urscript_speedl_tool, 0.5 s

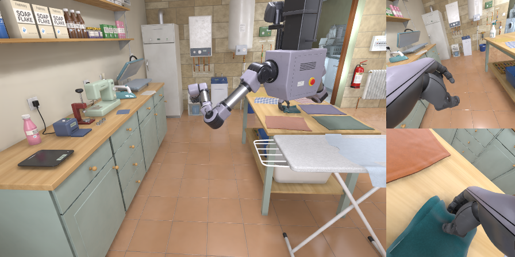R 812 619 1830, 35 93 -5, -94 35 0, 22, tips 15 26 125, 22 63 126, 5 63 126, -12 63 122, -32 65 110. L 41 456 1555, 35 89 30, 29 21 -94, 20, tips 15 -22 124, 23 -71 125, 5 -44 75, -11 -40 66, -27 -38 60. Base. Camera 1459, -2 39 92, 100 4 0

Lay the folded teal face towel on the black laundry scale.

speedl(in_tool([0.000, -0.024, -0.025, -0.08, -0.01, 0.00]), a=5) # right
rq_move(251) # right
set_thumb([0.001, 0.001, -0.001]) # right
set_index([-0.001, -0.016, -0.001]) # right
set_middle([0.000, -0.014, -0.001]) # right
set_ring([0.003, -0.017, 0.000]) # right
set_little([0.004, -0.019, 0.000]) # right
speedl(in_tool([0.000, 0.000, 0.000, 0.00, 0.00, 0.00]), a=5) # left
rq_move(203) # left
set_thumb([0.000, 0.000, 0.000]) # left
set_index([0.000, 0.000, 0.000]) # left
set_middle([0.000, 0.000, 0.000]) # left
set_ring([0.000, 0.000, 0.000]) # left
set_little([0.000, 0.000, 0.000]) # left
set_base([0.000, 0.000, 0.000])
